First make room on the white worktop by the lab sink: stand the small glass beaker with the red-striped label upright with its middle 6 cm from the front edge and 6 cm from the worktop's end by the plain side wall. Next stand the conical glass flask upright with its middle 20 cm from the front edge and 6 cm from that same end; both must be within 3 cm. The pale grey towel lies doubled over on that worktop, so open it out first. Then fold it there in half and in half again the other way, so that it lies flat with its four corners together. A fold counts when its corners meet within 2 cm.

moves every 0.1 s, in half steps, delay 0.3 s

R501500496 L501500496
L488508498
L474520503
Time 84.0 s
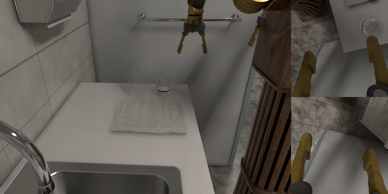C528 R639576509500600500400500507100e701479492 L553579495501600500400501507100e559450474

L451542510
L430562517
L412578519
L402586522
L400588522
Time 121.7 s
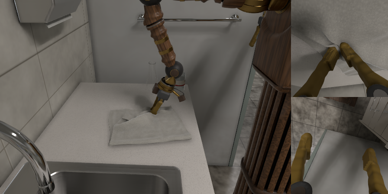C528 R640576509500600500400500507100e702479492 L506635462463593506495504400004e503513450

L465500523
L477500509
hold
hold
hold
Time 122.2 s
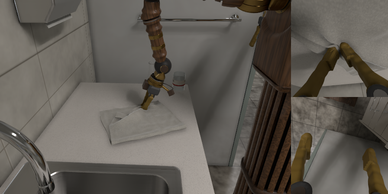C528 R640576509500600500400500507100e702479493 L497635470463593502506504400004e505510455

L503502512500504502500
L520502530502508502500e520510550
L538502550502514500500e528512565
L550504560502518498500
L556504566502520498500
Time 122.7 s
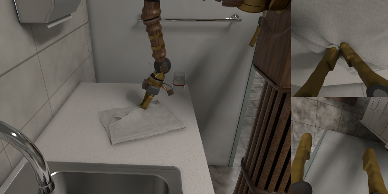C528 R640576509500600500400500507100e702479493 L497635472462593502505504400004e505510456

L559504567500520498500
L559504567500520500500
L559504567500522500500
L559504567502522500500
L556504566502522498500
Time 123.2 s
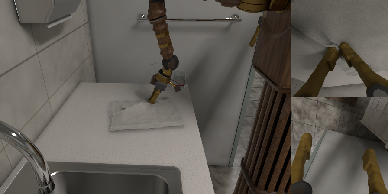C528 R640576509500600500400500507100e702479492 L507635485463593507493504400004e509511465

L550504558502518498500
L540504547500516498500
L524504529500510500500
hold
hold
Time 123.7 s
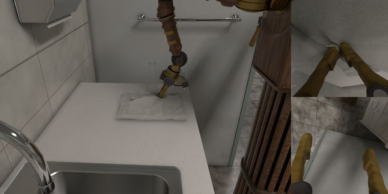C528 R640576509500600500400500507100e702479492 L519635498464593512479505402004e518511478

hold
hold
hold
L493482493
L490460487
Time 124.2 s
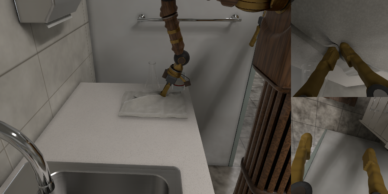C528 R640576509500600500400500507100e702479492 L521635502465593513476504403004e521511482

L486436471500498498500e490448483
L482418452500494496500e482430468
L477408432499490494500
L474404417497488494500
L472404405497484492500
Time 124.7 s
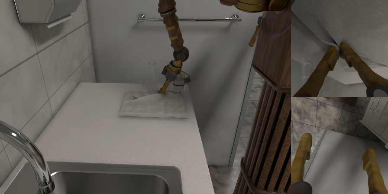C528 R640576509500600499400500507100e702479492 L521629500466593513476505403004e519507479

L471404399497484492500
L471406393497484492500
L472410389499486492500
L474418384501490494500e534404464
L475424380503492496500e538412467
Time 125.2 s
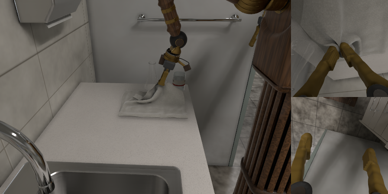C528 R640576509500600499400500507100e702479493 L517611484472595510485506401004e512488462

L476436374504492498500e535426470
L478448368504494498500e528444466
L481472365504494498500e515470476
L484494367e501496492
L488518374e483526506
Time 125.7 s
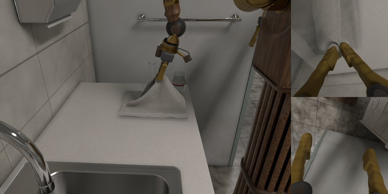C528 R640576509500600499400500507100e702479493 L513596462476596511491509401004e515469448

L491536382e470552522
L493548394e464572531
L493552394e463582539
L493546410500500500500e470574536
L496536432e480558531
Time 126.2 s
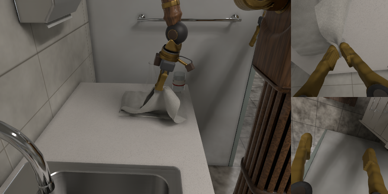C528 R640576509500600499400500507100e702479492 L512596440476596512493510401004e513470439

L497522456e491530523
Le500508518
L497502488
hold
hold
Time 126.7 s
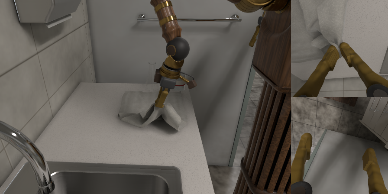C528 R640576509500600500400500507100e702479492 L511606424477597512493510401004e506485442

hold
hold
L497498494
L495496495
hold
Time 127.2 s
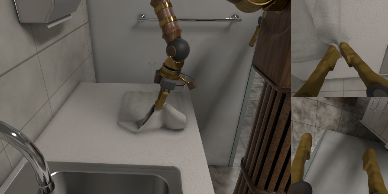C528 R640576509500600499400500507100e702479492 L511606424477597511493510401004e506486443

hold
hold
hold
hold
hold
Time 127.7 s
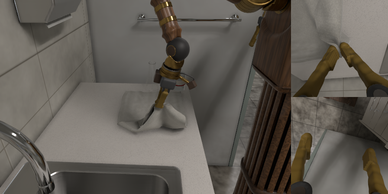C528 R640576509500600499400500507100e702479492 L511605424477597512493510401004e506486443

hold
hold
L499514478504500500500e497514508
L501532462510500499500e486544504
L503552443514500496500e479580493
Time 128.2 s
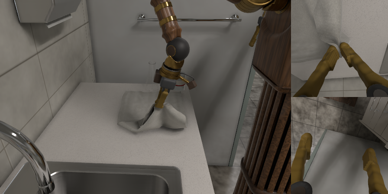C528 R640576509500600499400500507100e702479492 L511605424477597511493510401004e506486443

L504564431518500496500e475592479
L505570425520500496500
L507572423520500496500
L508568431516500496500
L507562439512500499500
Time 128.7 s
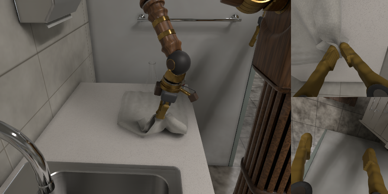C528 R640576509500600499400500507100e702480492 L512612417479596518493516402004e502498440

L504556449
L503552457
L501548462
L502542466500500500500
L501528472
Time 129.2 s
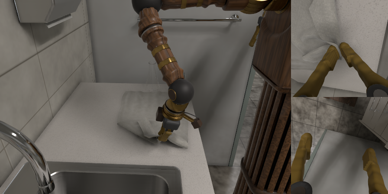C528 R640576509500600499400500507100e702479492 L513627403481594528493527404004e500519428

L499514478500500500520
L498502480
L497496476
L498496468
L501496460
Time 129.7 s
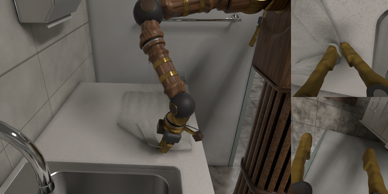C528 R640576509500600499400500507100e702479492 L514633398481594528493528404012e501527423

L502496453
L504492451
L501478462
L499460476498500500516
L496440500496500500500
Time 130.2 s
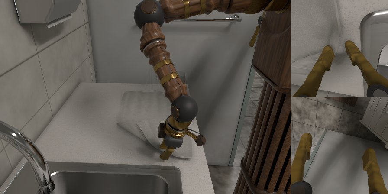C528 R640576509500600499400500507100e702479492 L514632391481594528493528404024e502529420

L493426521490500499500
L490428550480500500500
L489436572472502499500
L492446584468502498500e510356612
L494454581467500496500e522362600
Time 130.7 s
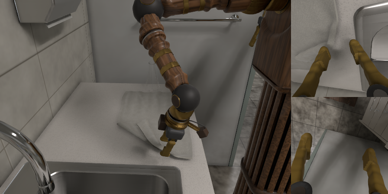C528 R640576509500600500400500507100e702479492 L514622390481595525493524403040e501524422

L496464567473500497500e526382579
L498472547482500498500
L497484527
L497492510496500499500
hold
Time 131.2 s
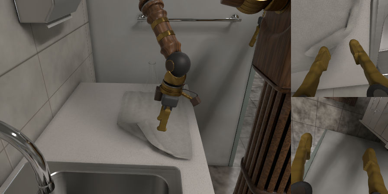C528 R640576509500600499400500507100e702479492 L512612406482598504493503400040e502501440

hold
hold
L495500495
L494500497500504500504
L490502501500508500500
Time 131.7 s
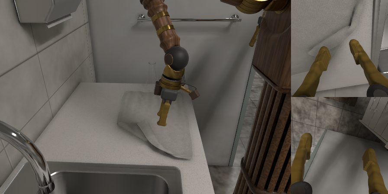C528 R640576509500600500400500507100e702479492 L512611408483599501493500400040e503496443

L485506510500518500500
L480508517502530500500
L475512525502538498500
L471512530502544498500
L470514532502548498500
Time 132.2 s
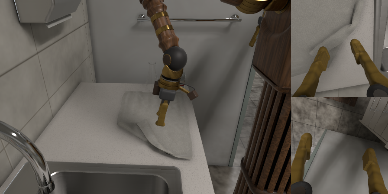C528 R640576509500600499400500507100e702479492 L512611409484599502489500401044e503496444

L470514532502550498500
L470514534502550498500
L470514534502550498500
L470514534502548498500
L470514534502548498500
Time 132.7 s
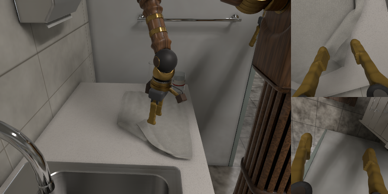C528 R640576509500600499400500507100e702479492 L506614416487599508456502410044e504496445

L470514532502548498500
L470514532501550496500
L470516532501550496500e505488507
L470516534502550498500e502492502
L472514532502546498500
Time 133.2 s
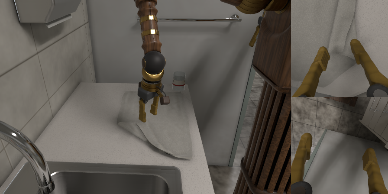C528 R640576509500600499400500507100e702479492 L501617424493599513428504430044e504496446

L475512529502542498500
L479510523502534498500
L486508516502524498500
L491504507502516500500
hold
